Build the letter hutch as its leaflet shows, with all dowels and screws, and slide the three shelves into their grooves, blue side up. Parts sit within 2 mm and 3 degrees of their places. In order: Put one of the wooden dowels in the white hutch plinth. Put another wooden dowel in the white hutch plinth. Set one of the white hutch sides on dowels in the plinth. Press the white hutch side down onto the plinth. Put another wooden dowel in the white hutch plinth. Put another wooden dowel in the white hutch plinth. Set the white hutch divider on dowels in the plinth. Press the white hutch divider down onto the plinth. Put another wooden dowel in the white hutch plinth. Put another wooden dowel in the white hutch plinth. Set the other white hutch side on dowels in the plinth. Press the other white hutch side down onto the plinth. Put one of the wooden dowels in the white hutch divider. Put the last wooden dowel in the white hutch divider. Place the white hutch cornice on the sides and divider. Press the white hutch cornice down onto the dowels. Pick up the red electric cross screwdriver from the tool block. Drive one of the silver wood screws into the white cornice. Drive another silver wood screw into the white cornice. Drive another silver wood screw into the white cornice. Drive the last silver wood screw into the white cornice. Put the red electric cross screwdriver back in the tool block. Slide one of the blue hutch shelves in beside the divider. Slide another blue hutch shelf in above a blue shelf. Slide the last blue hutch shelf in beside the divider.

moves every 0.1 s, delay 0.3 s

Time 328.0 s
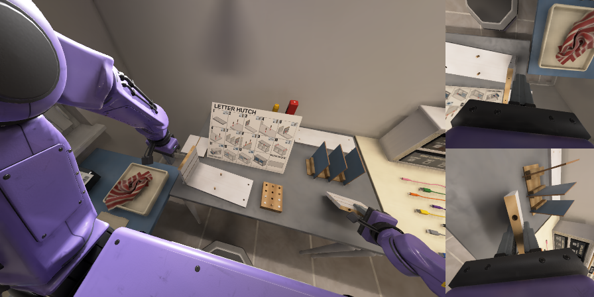C552 R624646292527571565526430567019e621562187 L448626332500600501407500536000e455507277 E514552

R471487508483491503500
R472487507484491503500
R472488507484491503500
R472487507483491503500
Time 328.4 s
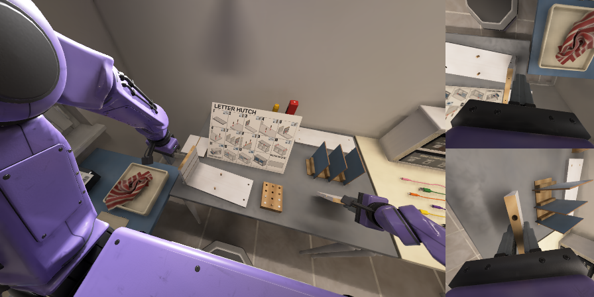C552 R615641297517586549521448583019e625562195 L448626332500600501407500536000e455507278 E514552

R472487507483491503500
R472486507483491503500
R472486507483491503500
R471485508484491502500
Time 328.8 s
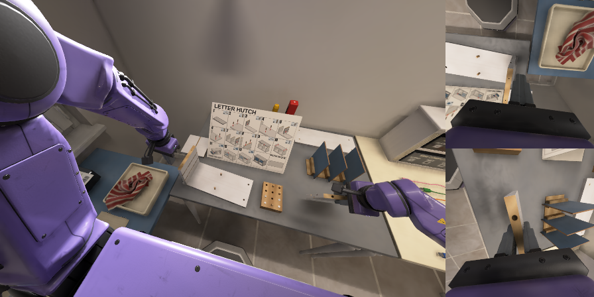C552 R603637300507596528510472595019e630574209 L448626332500600501407500536000e455507278 E514552

R469486510486489501500
R466489511490486501500
R463494512494484500500
R461498512498482500500
